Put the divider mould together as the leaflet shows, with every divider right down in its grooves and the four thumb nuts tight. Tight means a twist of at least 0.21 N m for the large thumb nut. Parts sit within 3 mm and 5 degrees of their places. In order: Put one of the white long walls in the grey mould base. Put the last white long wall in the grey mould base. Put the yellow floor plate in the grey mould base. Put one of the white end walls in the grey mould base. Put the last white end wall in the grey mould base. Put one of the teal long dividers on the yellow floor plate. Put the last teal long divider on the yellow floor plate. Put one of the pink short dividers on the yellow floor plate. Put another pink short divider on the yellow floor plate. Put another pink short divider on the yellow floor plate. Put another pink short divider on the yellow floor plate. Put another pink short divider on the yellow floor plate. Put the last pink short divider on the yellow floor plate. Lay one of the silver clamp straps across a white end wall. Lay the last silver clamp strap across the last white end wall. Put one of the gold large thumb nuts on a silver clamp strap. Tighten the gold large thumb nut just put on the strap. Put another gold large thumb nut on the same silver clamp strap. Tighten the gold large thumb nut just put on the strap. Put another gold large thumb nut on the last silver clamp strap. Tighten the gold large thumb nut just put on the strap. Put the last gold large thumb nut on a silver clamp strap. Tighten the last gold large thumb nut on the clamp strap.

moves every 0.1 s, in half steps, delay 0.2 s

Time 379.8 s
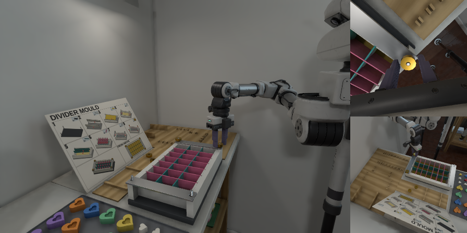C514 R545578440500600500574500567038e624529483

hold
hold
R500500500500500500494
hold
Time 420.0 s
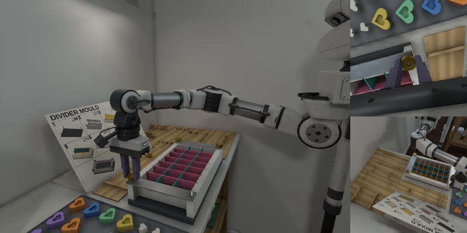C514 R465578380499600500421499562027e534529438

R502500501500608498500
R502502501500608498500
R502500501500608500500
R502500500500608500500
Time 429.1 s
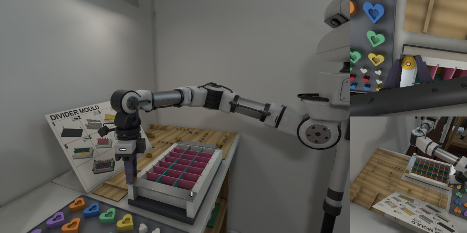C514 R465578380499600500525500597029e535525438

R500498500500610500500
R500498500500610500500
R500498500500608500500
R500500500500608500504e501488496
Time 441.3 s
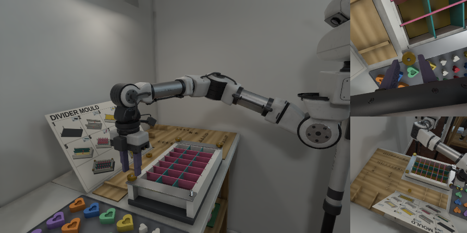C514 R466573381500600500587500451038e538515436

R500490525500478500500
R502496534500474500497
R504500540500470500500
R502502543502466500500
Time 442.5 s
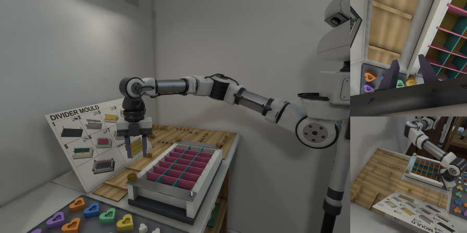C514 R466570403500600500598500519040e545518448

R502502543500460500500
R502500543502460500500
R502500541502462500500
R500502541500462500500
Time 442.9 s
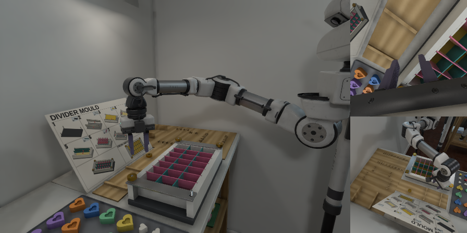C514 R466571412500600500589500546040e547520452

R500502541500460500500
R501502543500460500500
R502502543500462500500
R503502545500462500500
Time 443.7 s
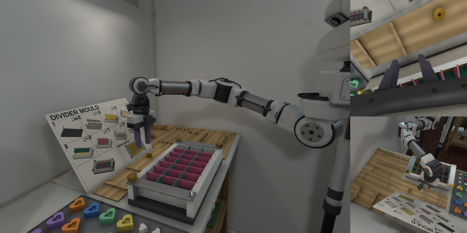C514 R467571431500600500548500588040e552523459

R501502547500462502504
R501502545500460502500
R501502543500460500500
R501502543502462500500
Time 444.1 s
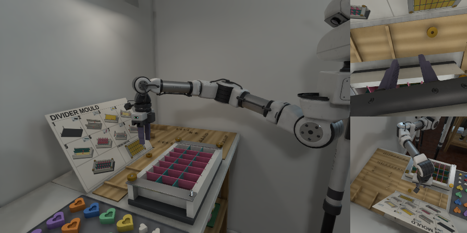C514 R467571440499600500525500597040e554525461

R501502543502462500504
R501500545500460500500
R501500545500460500500
R502502543500460500500
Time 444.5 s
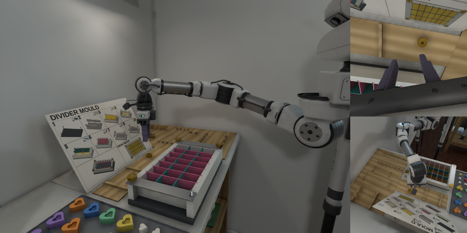C514 R467571448499600500497500600044e556526463

R501504537500462500500
R499510527500462500503
R498516517500462500500
R498520509500464500500
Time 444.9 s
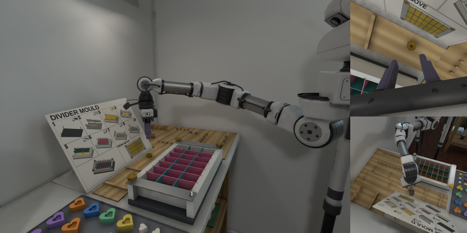C514 R467572456499600500469500595044e556527464

R499522504500468500500
R500526500500470502503
R500528498500474500494
R500528498500478500500
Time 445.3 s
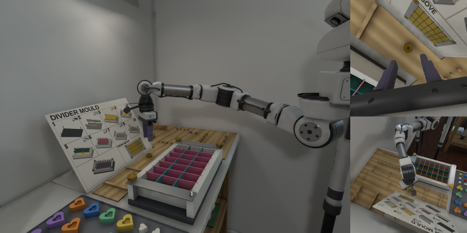C514 R467577457499600500447500585047e557530465

R498530499500482500500
R500530500500484500500
R500528500500488500500
R500526500500492500500
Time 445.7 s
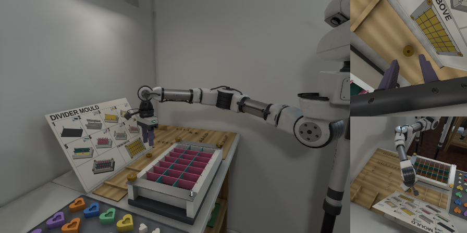C514 R467583457499600499436500577041e557533465

R500526498500494500500
R501524498
R502520500
hold
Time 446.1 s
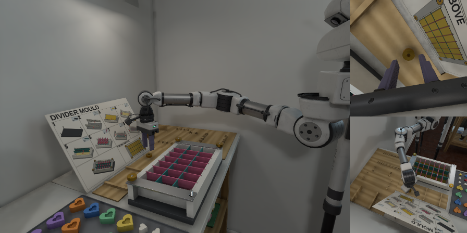C514 R467588456499600499432500573041e557536466

hold
R500500500
hold
R500502500
R500510502
R500522502
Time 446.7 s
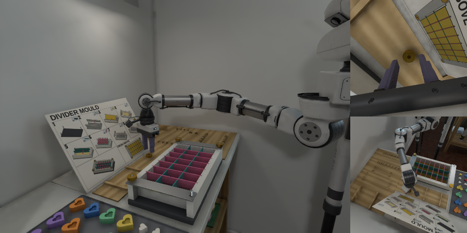C514 R467590457499600499432500573041e557537466

R500528502
R498528500
R500522498
R500516498
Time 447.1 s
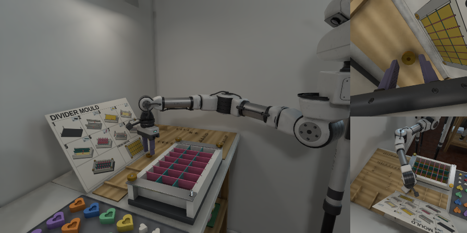C514 R467594457499600499432500573041e557539467

R500508500
hold
hold
R500500500500500500494
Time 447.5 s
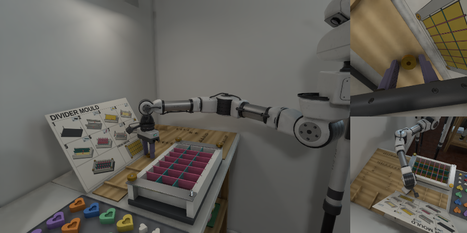C514 R467597457500600499432500573041e557540467

hold
hold
R500500500500500500494
hold
R500500500500500500494
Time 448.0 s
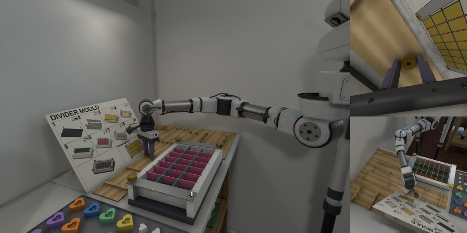C514 R467597457500600499432500573029e557540467

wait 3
R500500500500500500494
hold
hold
R500490502
R499478502500498500500
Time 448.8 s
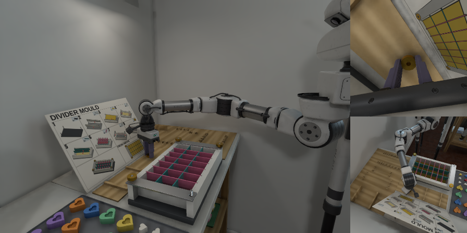C514 R467597457500600499432500573027e557540467

R499464502500496502500
R500458500500494500500
R502454500500490500500
R500454498500488500500
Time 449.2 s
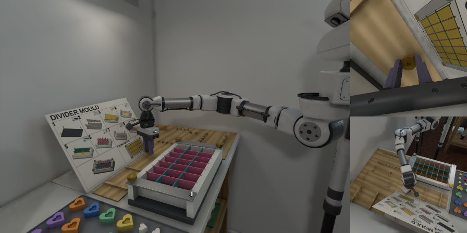C514 R467591457499600500430500572027e557537466

R500456500502484500500
R500458500500480500500
R500456498500476500500
R501454498500474500500
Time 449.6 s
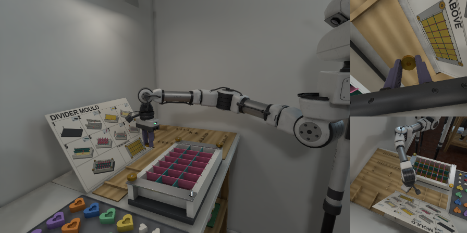C514 R467582457499600500423499563027e557533465

R501454498500470500500
R502458493500466500500
R506470482500464500500
R511480468500462500500
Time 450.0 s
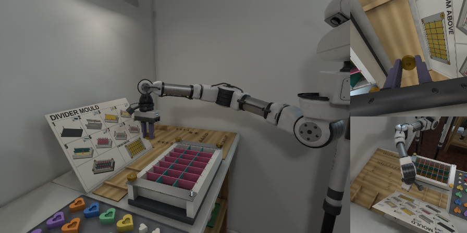C514 R467573456499600499411499546027e557528464

R518490458500462500500
R521496451500460498500
R522498449500460498500e508508506
R522498447500462500500
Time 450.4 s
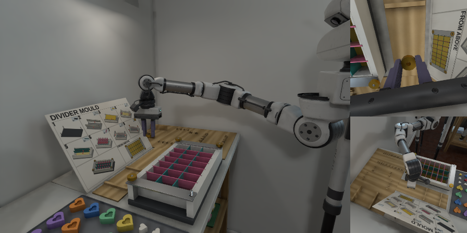C514 R470570448499600500402499520027e558527465

R524498447500462500500
R524496447500462500500
R524498449500462500500
R522500449500462500500
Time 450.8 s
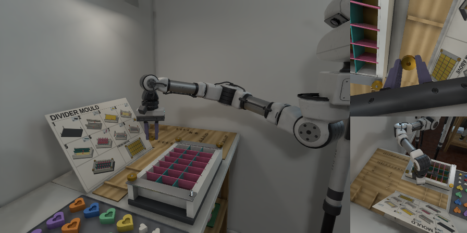C514 R476569436499600500401499488027e560528466

R520500448500460498500
R520500448500460498500
R522500447500462500500
R522498447500462500500e499490496
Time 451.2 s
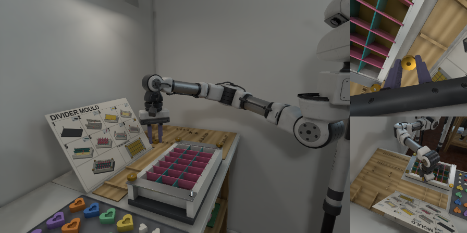C514 R480569427500600500407500464027e559528466

R524498447500462500500e500476494
R524500447500460498500
R526502446498460499500
R523502445498462500500
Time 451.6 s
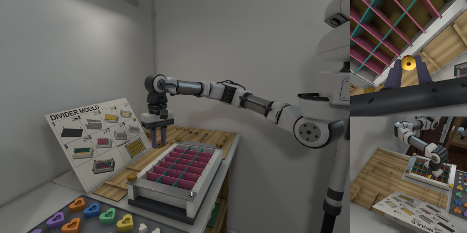C514 R485569414500600500422500437027e559525465

R525502444500462500500
R527502444500462500500
R527502444500462500500
R525500444500462500500
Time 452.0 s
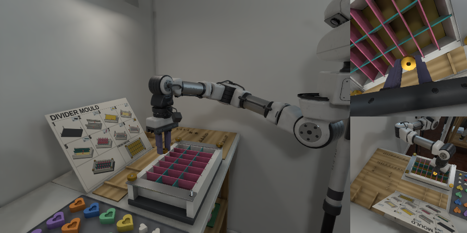C514 R490570404500600500440500420027e557526464

R525500444500460498500
R523500445500460498500
R522500447500462500500
R520500450500462500500
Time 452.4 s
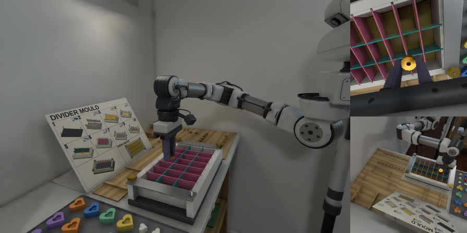C514 R495570393500600500464500407027e553527461

R520500450500462500500
R522502449500462500500
R522500449500462500500
R522498447500464500500
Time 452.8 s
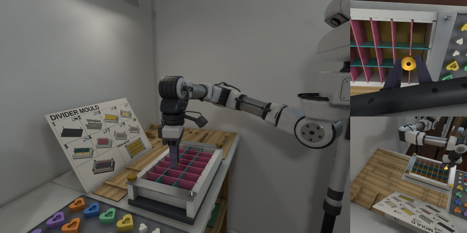C514 R500570381500600500494500400027e548528457

R522496447500466500500
R524496447498470500500
R524496449498474500500
R525498451500476500500
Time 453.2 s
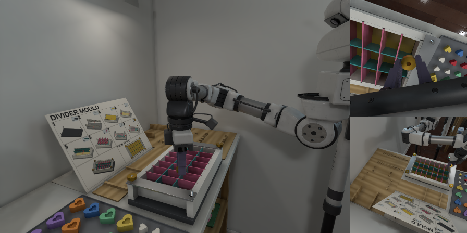C514 R504570371500600500515500401027e544528451

R520502458500480500500
R514504466500484498500
R507506480500488498500
R505508486500490500500
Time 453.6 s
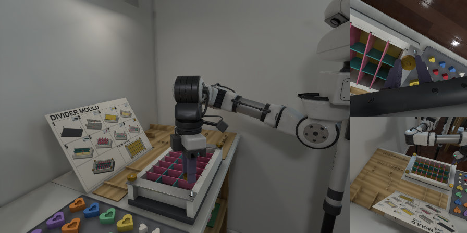C514 R509570362501600500531500405027e540528446

R504508493
R503508495
R500508498
R498510499
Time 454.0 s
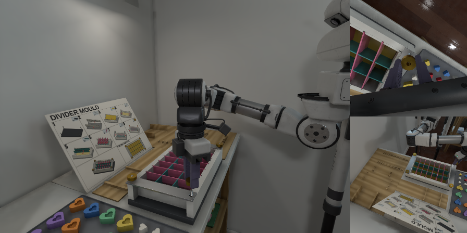C514 R509572360500600500534500406027e539529445

hold
R500502500
hold
hold
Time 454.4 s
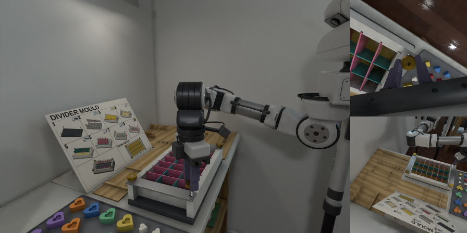C514 R509573360500600500534500406027e538529445

R502502500
R502504500
R502506500
R502506500
R502508500
R502508500
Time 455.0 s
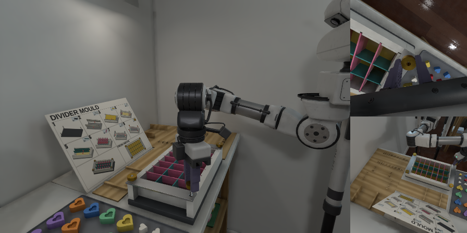C514 R510574360500600500534500406027e538530445

R500506500
R500504502
R500506502
R500508502
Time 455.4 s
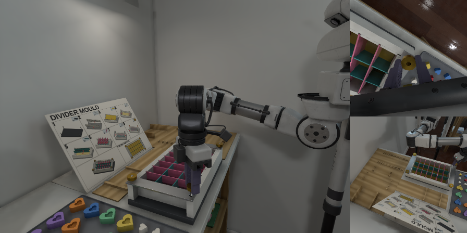C514 R510575360500600500534500406027e538530445

R500512502
R500514502
R500516502
R499518502
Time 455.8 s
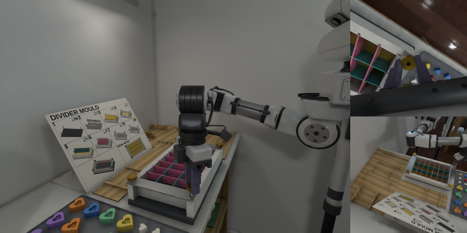C514 R510575360499600499534500406027e538530445

hold
hold
hold
R498510500
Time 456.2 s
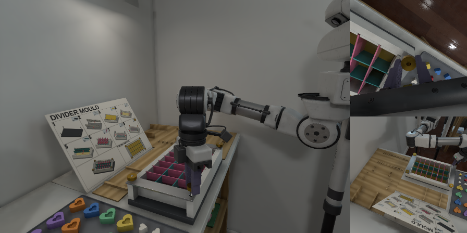C514 R510575360500600499534499406027e538531445

R499506502
R499500502
R499496502
R498494500
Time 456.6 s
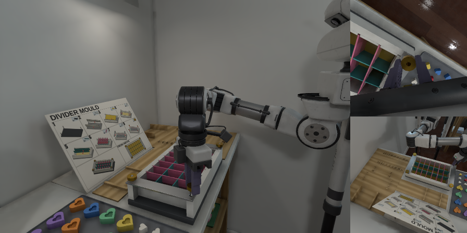C514 R510575360500600500534500406027e538531445

R498492500
R498492499
R498494499
R500496498500498500500
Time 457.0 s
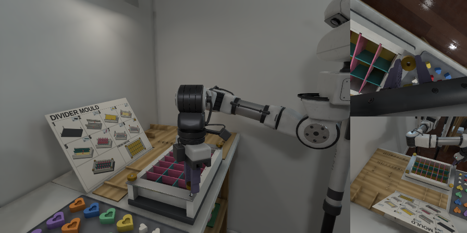C514 R510574361500600500534500406027e538530445

hold
R500500500
hold
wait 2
R500500500501500498500
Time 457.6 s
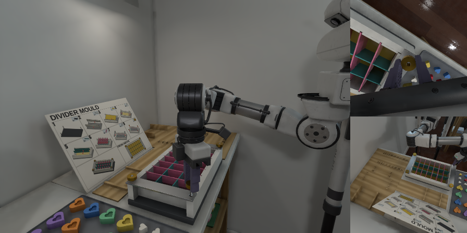C514 R509574360500600500535500406027e538530445

R502502501503500495500
R502502501502500493500
R502502500502500493500
R500500500502500491500e498486492
R500500500502500491500
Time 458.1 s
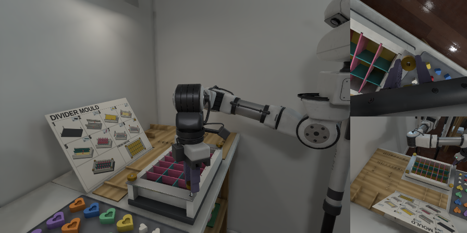C514 R510574361504600501535500406027e537530444

R500498502502500493500e502474493
R500500500503500495500
R500498500e503480495
hold
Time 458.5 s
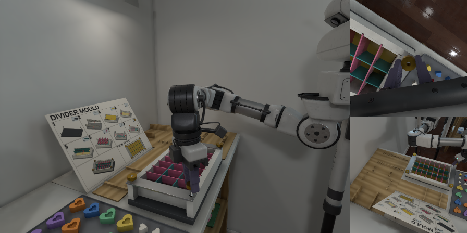C514 R510574361509600503535500406027e538525442

hold
hold
R500502500
hold
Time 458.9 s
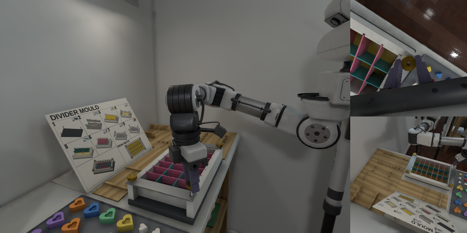C514 R510574361510599503535500406027e538524442

R500504500
R500504500
R500504500
R500504500
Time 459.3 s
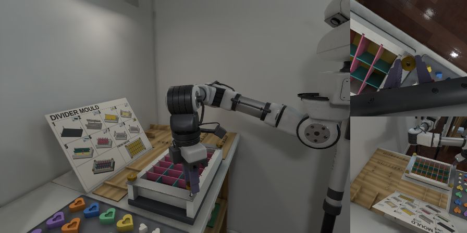C514 R510575361510599503535500406027e538525442

hold
R500504502
hold
hold
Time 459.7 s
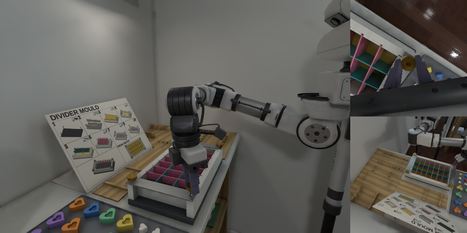C514 R510575361510599503535500406027e538525442

R499502502501492498500
R498504500501486498500
R498504500500482500500
R498504499500480502500
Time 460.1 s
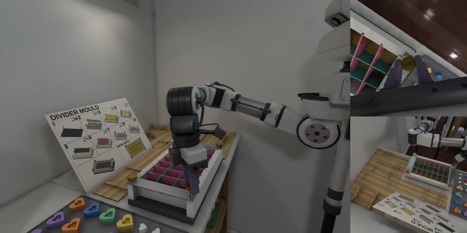C514 R510575361510599504539500408027e537525442

R498506499500480500500
R498506499500480500500
R498506500500480500500
R499504502500482500500
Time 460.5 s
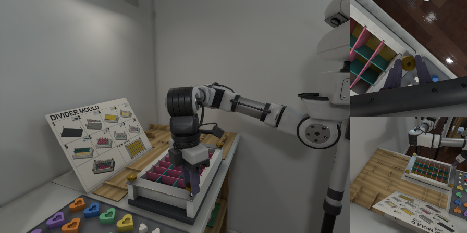C514 R509576361509599505553500415027e537526441

R499500502500488500500
hold
hold
R498500500
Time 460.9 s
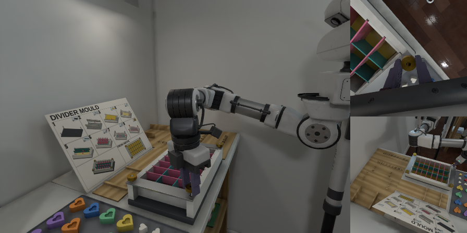C514 R509576361509599506559499419027e537527441

hold
R498502500
R500504500
R500506502
hold
R500502502
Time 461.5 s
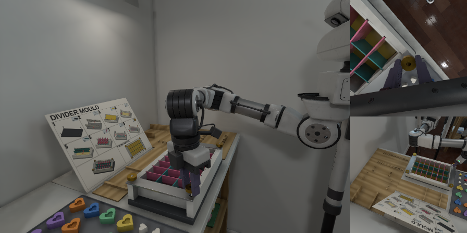C514 R509577361509599506559500419027e536528441

R499502502
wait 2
R500502502500500500515
R500502502500500500511
hold
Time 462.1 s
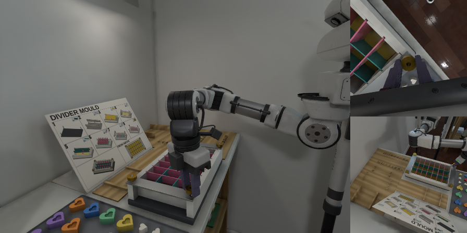C514 R509577361509599506559499419027e536528441

hold
hold
hold
hold
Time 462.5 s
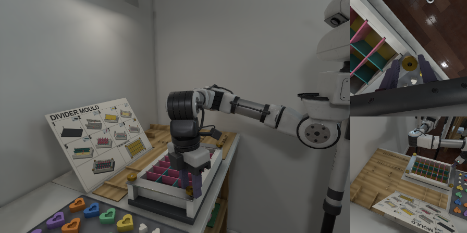C514 R509577361509599506559499419038e537528442

hold
R498500499499492502500
R498500499497484503500
R498500499497480505500
R500500498497478505500
R500500498495478503500
